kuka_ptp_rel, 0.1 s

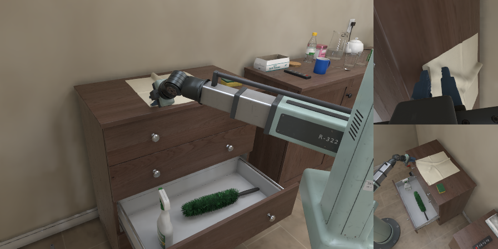R joints -74 95 87 89 -32 -49 -50, 358 774 937, 57 58 -58, 41 41 82, 20. Camera -583 432 1355, 86 19 -47, 23 -97 3

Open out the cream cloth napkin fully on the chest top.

PTP_REL {A1 0.52, A2 0.68, A3 3.8, A4 3.8, A5 1.91, A6 -1.15, A7 -1.37}
GRIP(17.1)
